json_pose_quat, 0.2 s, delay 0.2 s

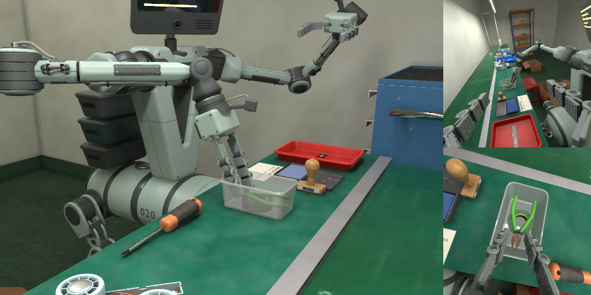R 501 -321 42, 42 1 -91, 3 -100 0, 34. L 499 116 339, -14 -95 -28, -99 11 9, 116. Camera 871 -1003 335, -50 82 -27, 85 52 1
{"right": {"position": [0.501, -0.321, 0.042], "rotation": [0.004, -0.977, -0.015, -0.214], "gripper": 0.034}, "left": {"position": [0.499, 0.116, 0.339], "rotation": [0.473, 0.553, -0.578, 0.371], "gripper": 0.116}}

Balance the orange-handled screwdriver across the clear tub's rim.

{"right": {"position": [0.501, -0.321, 0.071], "rotation": [0.004, -0.977, -0.015, -0.213]}}
